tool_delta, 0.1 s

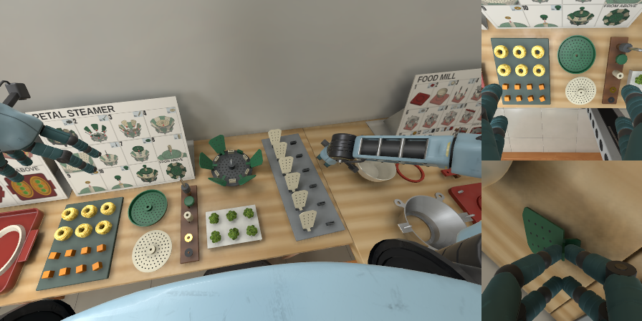R 349 607 416, 28 84 46, -70 50 -51, 0, tips 18 -5 132, 19 9 131, -19 7 131, -19 -6 131. L -366 315 193, 0 100 0, 99 0 15, 112, tips 19 66 131, 19 -66 131, -19 -66 131, -19 66 131. Base. Head -9 57. Camera 637, 0 84 54, 100 0 0

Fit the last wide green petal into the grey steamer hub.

R499496494t500505498i500493497m500496498r500505498 L500500500 B500500500 E500500
